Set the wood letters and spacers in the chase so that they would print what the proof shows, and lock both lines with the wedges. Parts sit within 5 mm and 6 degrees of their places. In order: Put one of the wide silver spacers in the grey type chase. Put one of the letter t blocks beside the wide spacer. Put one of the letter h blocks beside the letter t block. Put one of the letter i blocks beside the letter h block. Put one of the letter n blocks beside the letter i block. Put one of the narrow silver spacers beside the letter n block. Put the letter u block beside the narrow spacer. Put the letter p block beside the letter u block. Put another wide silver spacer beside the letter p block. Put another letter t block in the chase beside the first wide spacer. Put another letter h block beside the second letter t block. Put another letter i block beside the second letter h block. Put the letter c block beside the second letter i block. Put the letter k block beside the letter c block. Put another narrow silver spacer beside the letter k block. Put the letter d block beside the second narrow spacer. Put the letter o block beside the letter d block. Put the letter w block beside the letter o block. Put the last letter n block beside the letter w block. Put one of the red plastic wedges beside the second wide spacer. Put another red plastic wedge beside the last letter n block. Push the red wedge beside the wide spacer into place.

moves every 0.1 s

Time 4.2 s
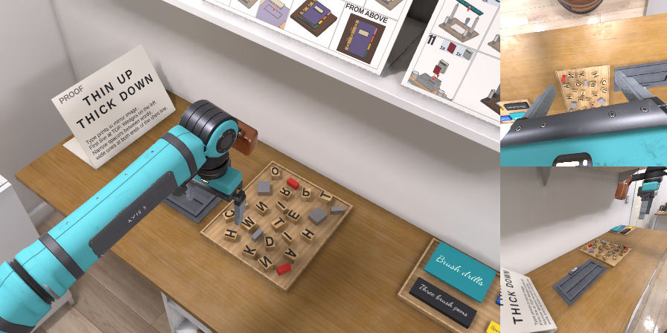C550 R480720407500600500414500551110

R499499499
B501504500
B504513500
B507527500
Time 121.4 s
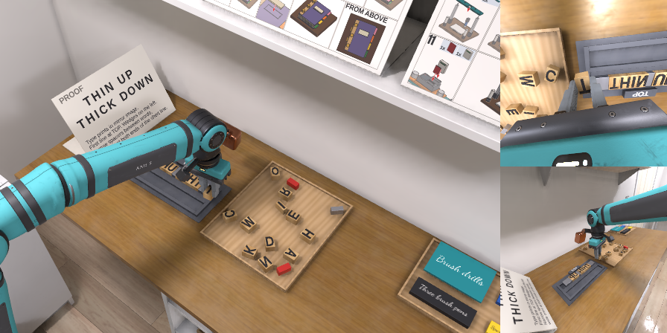C550 R469775462500600500413500549023

R468516498500511500500
R482516498
R493513498
R498509499
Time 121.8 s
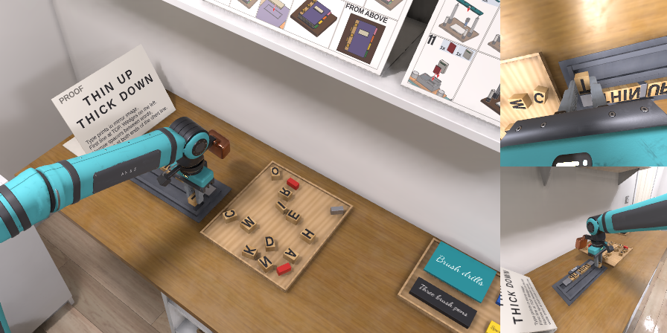C550 R461781461500600500418500558023

R498505499
R498502499
hold
hold
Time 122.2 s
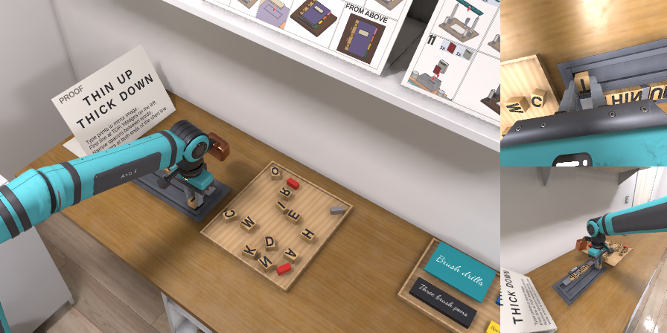C550 R460783461500600500418500557023

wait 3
R500499499
hold
R500499499500501500500
hold
hold
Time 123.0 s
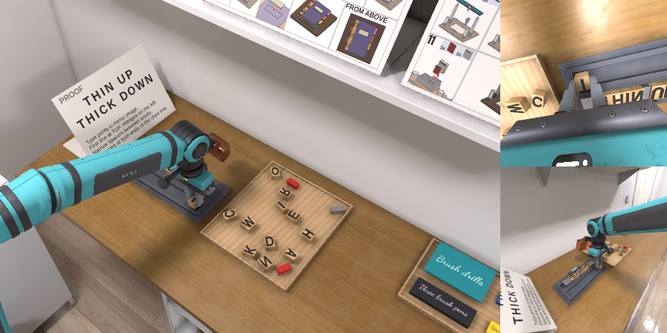C550 R461783461500600500419500558023

R500499499
hold
R501499499
hold
hold
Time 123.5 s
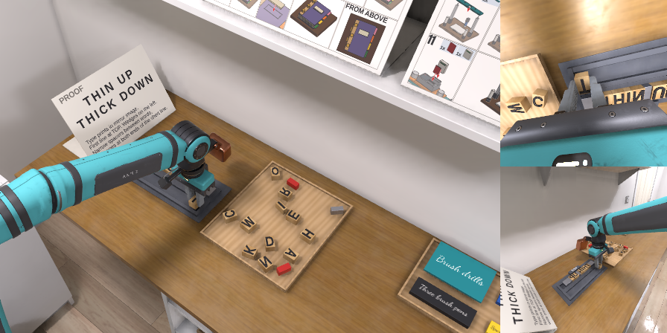C550 R461783461500600500419500558023

R499499500
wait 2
R499499499
R499500499
R500500498
R500501498
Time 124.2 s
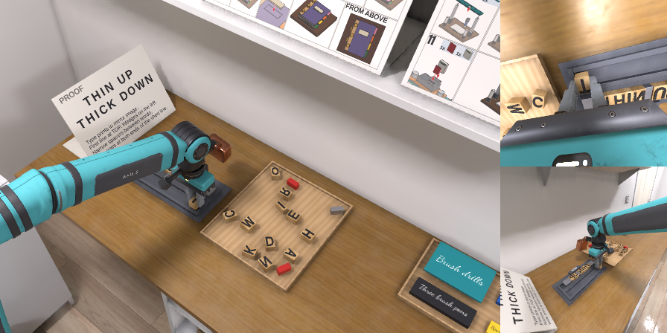C550 R461784461500600500419500558023

R499502498
R499503499
R499503500
R499503499
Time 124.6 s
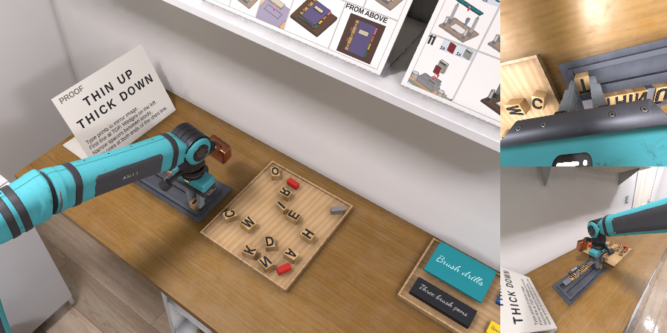C550 R461785460500600500419500558023

R500503499
hold
R500500498
R500499498
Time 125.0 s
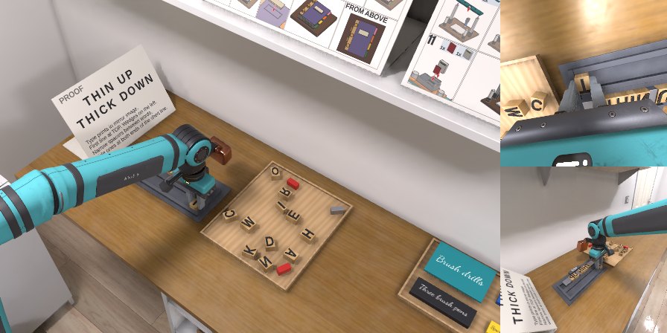C550 R462786460500600500419500558023

hold
R500499498500500500500
hold
hold
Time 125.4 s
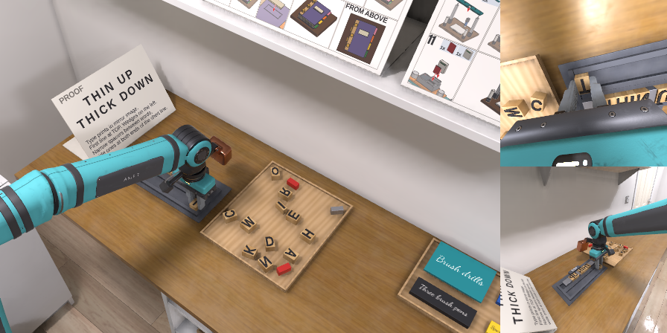C550 R462786460500600500418499558023

R500499499500500499515
R500499499500500499509
hold
hold
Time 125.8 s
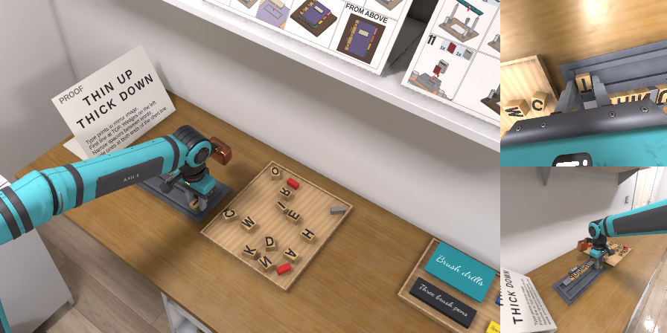C550 R462786460500600500418500558032

hold
hold
R499492499
R501484499500500500503
R505477497
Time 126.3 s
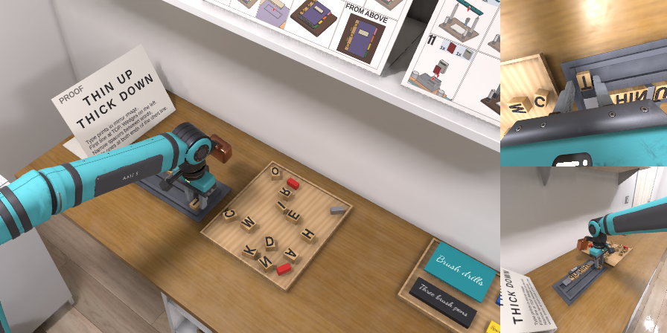C550 R462783460500600500418500558035

R513474494500500500509
R527477490500501500500
R539482486
R547491483
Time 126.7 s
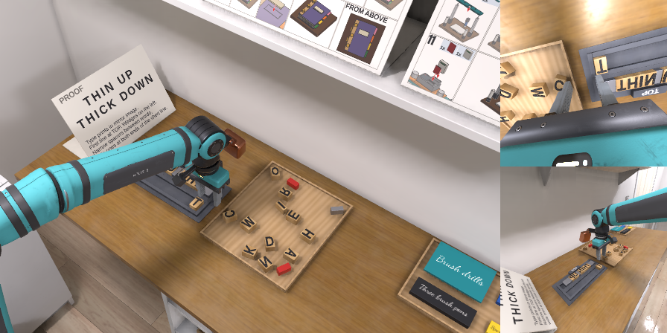C550 R474775456500600500419500559044

R548495481499501500500
R549498481499502500500
R549499483500502500505
R549499484500502499500
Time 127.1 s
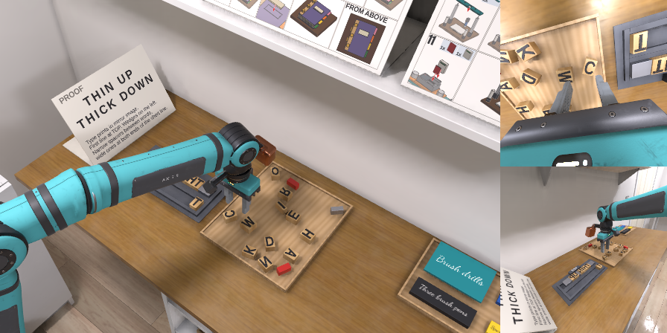C550 R493775450499600500420499560049

R548499484500502499500
R547498483500502499497
R547498482
R547497481500501499500
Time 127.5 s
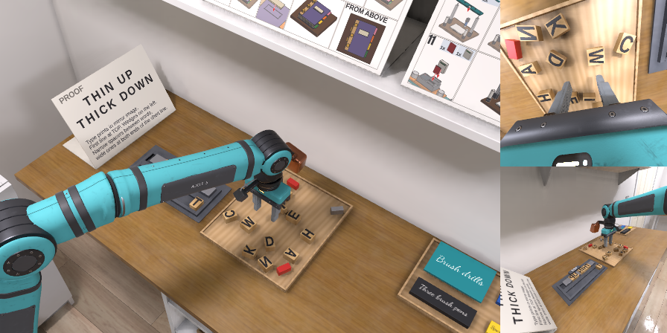C550 R512774444500600501422499562046

R548499481499502500500
R548500482
R548503483
R541507485500501499500
